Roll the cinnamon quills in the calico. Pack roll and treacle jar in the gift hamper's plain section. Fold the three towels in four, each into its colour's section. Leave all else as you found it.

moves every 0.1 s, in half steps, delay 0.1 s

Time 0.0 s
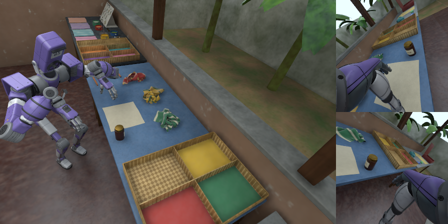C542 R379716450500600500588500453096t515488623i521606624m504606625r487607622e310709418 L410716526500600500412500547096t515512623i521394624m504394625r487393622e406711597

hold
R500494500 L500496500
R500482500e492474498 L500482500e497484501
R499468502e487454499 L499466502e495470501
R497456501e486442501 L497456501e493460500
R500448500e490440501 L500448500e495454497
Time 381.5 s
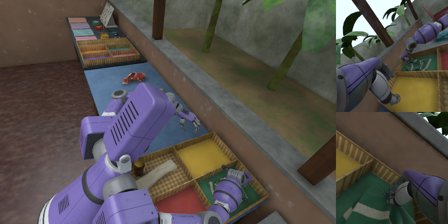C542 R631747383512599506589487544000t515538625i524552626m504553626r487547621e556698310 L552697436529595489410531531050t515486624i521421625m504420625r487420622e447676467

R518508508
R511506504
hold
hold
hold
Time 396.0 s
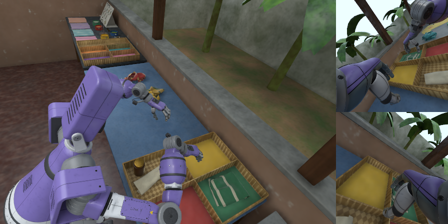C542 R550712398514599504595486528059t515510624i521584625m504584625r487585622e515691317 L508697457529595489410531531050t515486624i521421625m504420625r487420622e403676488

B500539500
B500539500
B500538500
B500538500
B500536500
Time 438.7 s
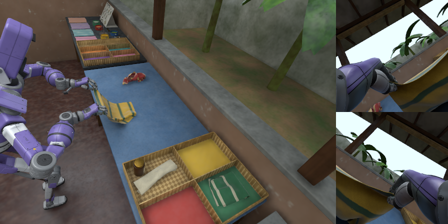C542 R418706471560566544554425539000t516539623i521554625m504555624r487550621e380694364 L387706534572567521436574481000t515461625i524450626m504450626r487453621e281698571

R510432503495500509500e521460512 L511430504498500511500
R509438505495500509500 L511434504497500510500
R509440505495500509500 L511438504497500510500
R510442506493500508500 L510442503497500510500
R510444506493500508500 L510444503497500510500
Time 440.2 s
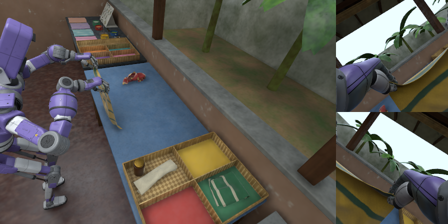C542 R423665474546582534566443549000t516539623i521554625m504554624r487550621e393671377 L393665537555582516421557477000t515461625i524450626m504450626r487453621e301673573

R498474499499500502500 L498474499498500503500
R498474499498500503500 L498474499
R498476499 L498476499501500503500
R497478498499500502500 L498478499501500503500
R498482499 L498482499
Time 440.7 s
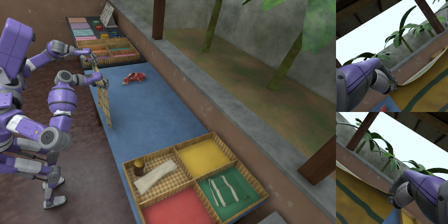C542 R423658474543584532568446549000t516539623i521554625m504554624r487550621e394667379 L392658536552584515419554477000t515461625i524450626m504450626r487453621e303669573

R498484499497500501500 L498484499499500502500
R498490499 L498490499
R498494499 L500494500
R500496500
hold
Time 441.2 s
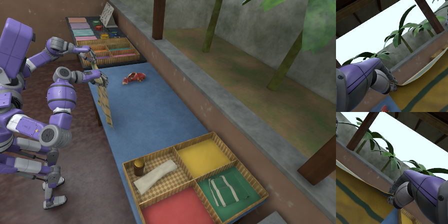C542 R422655473543585531568447550000t516539623i521554625m504554624r487550621e394665381 L392655536551585515419553476000t515461625i524450626m504450626r487453621e305667572

hold
hold
hold
hold
hold
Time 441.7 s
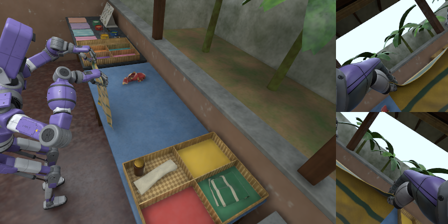C542 R422655473543585531568447550000t516539623i521554625m504554624r487550621e394665381 L392655536551585515419553476000t515461625i524450626m504450626r487453621e305667572

hold
hold
hold
hold
hold
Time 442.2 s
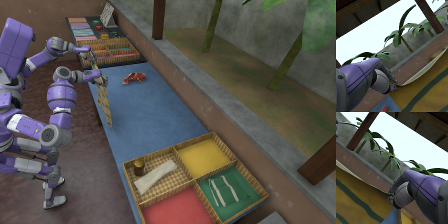C542 R422655473543585531568447550000t516539623i521554625m504554624r487550621e394665381 L392655536551585515419553476000t515461625i524450626m504450626r487453621e305667572

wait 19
Rt501513495
hold
hold
hold
hold
hold
hold
hold
hold
hold
hold
hold
hold
hold
hold
hold
R501506498 L499504502
R503510499499500502500 L501510503499500502500
R507516500498500503500 L504518505
R509522501498500503500 L505524507500500504500
R511526502498500503500 L507526509500500504500
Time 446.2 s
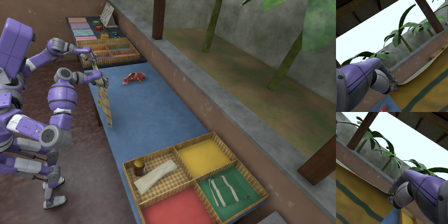C542 R423658473541586530569449551000t515539623i521554625m504554624r487550621e394666380 L392658537550586514418552476000t515461625i524450626m504450626r487453621e304669572

R512524503498500503500 L509524508500500504500
R516522505 L514522508498500503500e497504501
R519522507499500502500 L517520510498500503500
R523520511498500503500 L522520513
R529518514 L529520514501500503500
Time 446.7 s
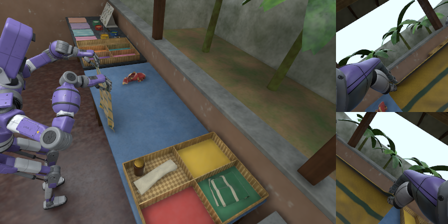C542 R428664475539587529570451552000t516539623i521554625m504554624r487550621e395669381 L396664539547587513416549476000t515461625i524450626m504450626r487453621e304671572

R533520515496500502500 L532518516500500504500
R533520515496500502500e505502515 L534520517
R535522516e505502512 L534522517498500503500
R535522516499500502500 L534524517
R535524516498500503500 L534524517499498502500
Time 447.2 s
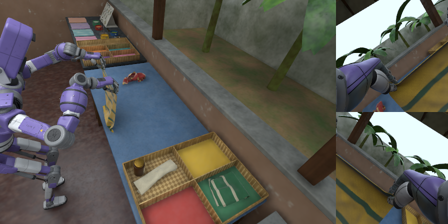C542 R436669479537589527571454553000t516539623i521554625m504554624r487550621e396670384 L404669543544589512414546476000t515461625i524449626m504450626r487453621e307673571

R535526516 L533526519501498503500
R535532516498502503500 L534530517500500504500
R534534517 L535534516500500504500
R537536517498500503500 L536536518500500504500
R538536518 L537538519498500503500e510510494
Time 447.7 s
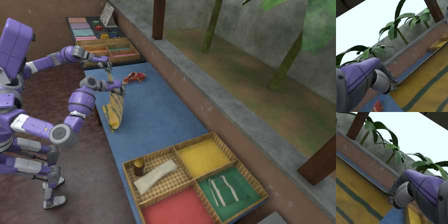C542 R444677483534590525573457553000t516539623i521554625m504554624r487550621e397673389 L413677548541591512413542475000t515460625i524449626m504450626r487453621e312676569

R538538518496500502500 L537538519
R537540519 L537540519501500503500
R537538517499500502500 L537540517500500504500
R535538516498500503500 L537540517
R535538516 L536538518499500502500
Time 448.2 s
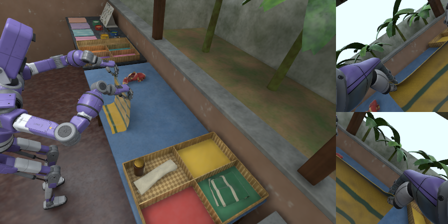C542 R455689488531592523574461554000t516539623i521554625m504554624r487550621e399678396 L424689553537592511411539475000t515460625i524449626m504450626r487453621e317680566

R534536517499500502500 L533536519498500503500
R537538517498500503500e504504525 L536536518
R537538517 L537536517501498503500
R538538518499500502500 L538540518500500504500
R541542517496500502500 L537542519500500504500
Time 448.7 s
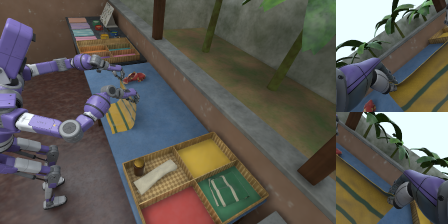C542 R465699493529593521575464555000t516539623i521554625m504554624r487550621e400680404 L433699557534594510410535474000t515460625i524449626m504450626r487453621e324682561

R540544519 L539544520
R540544519498502503500 L539544520499500502500
R538542518 L536540518498500503500
R535536516499500502500 L534536517
R529532514497500501500 L530532515501500503500
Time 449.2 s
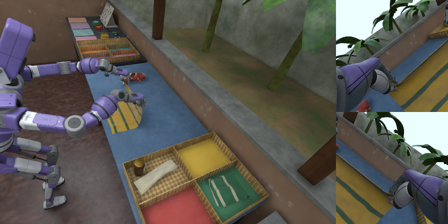C542 R474709498526595519577468556000t516539623i521554625m504554624r487550621e400682413 L442709562531595508409532474000t515460625i524449626m504450626r487453621e330684556

R525526512 L524528514
R518516508 L517518510
R513510505500500500500 L510512506500498500500
R506504501 L505504503
hold
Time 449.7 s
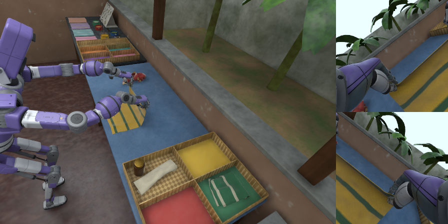C542 R479715500525595519577469556000t516539623i521554625m504554624r487550621e399683421 L447715564530595508409531473000t515460625i524449626m504450626r487453621e336684550

hold
hold
hold
hold
hold
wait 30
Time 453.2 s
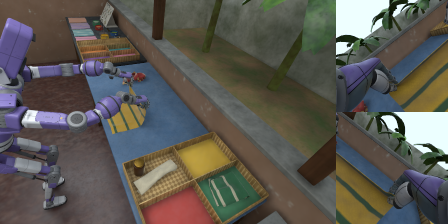C542 R479715500525595519577469556000t516539623i521554625m504554624r487550621e399683421 L447715564530595509409531473000t515460625i524449626m504450626r487453621e336684550

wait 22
R493502496 L492502498
R484504491501500498500 L483502493501500498500e479504520
R472504484503500495500 L471504486501500494500
R464506479504500493500 L463502481503500490500
R455508474507500492500e495520430 L453506477503500490500
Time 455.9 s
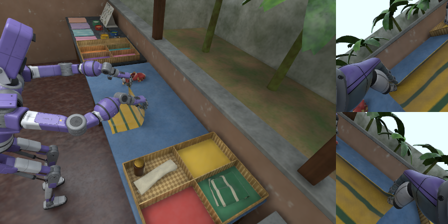C542 R476715498527594519576467556000t516539623i521554625m504554624r487550621e399685416 L444715563532594509410533473000t515460625i524449626m504450626r487453621e332686554

R450510471508500491500 L450508475503502490500
R449510472508500491500 L448510474504502489500
R450512475508500491500 L450512475503500488500
R451514476508500491500 L453514477502500489500
R454516475506500490500 L453516477502500489500
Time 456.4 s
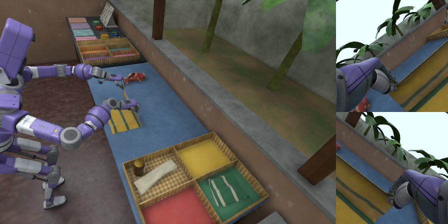C542 R463717492535590525573457553000t516539623i522554625m504554624r487550621e397692399 L432717556542590512413543475000t515460625i524449626m504450626r487453621e318694562

R454522475506498490500 L453520477504500489500e451526513
R453526477508498491500 L452526479504500489500
R453532477508500491500 L454532480503500488500
R455532478508500491500e472530461 L457534479504500486500
R459534478508500491500e472528465 L458534480504500486500
